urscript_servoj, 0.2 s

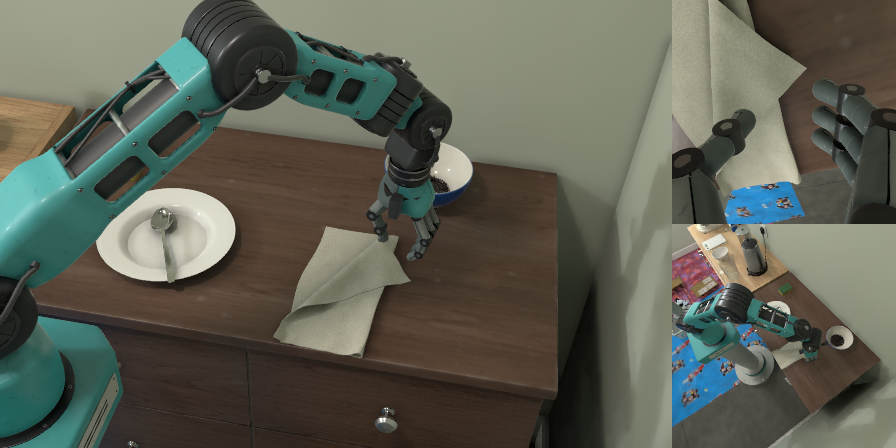R joints 48 53 78 -1 50 57, 415 -430 84, 0 1 -100, -24 -97 -1, 38, tips 0 -27 122, 19 25 123, 0 26 123, -19 26 123. Camera -541 -486 962, 74 12 -67, 19 -98 3
servoj([0.8311, 0.9251, 1.3542, -0.0089, 0.8728, 0.9888])
rq_move(164)
set_thumb([0.000, -0.027, 0.122])
set_index([0.019, 0.025, 0.123])
set_middle([0.000, 0.026, 0.123])
set_ring([-0.019, 0.026, 0.123])

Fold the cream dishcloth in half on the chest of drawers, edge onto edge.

servoj([0.8299, 0.9335, 1.3364, -0.0083, 0.8786, 1.0047])
set_index([0.019, 0.026, 0.123])
set_middle([0.000, 0.025, 0.123])
